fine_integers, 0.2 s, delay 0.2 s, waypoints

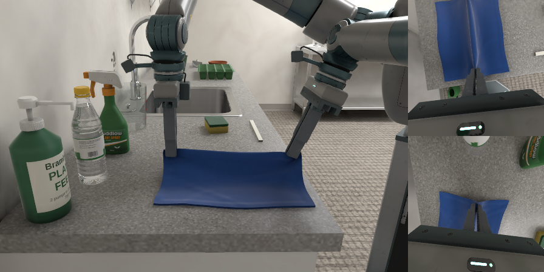R 549 -438 64, 1 0 -100, -72 -69 -1, 7. L 360 -230 67, 24 -25 -94, -73 -69 0, 4. Camera 978 90 354, -67 -66 -35, -70 71 0
54875,-43767,6450,-28832,12372,-69,686,36006,-22999,6729,27206,-11755,4888,417

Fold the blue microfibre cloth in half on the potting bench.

53421,-47990,14450,-28891,12219,-54,565,34551,-27223,14729,27310,-11626,4855,0
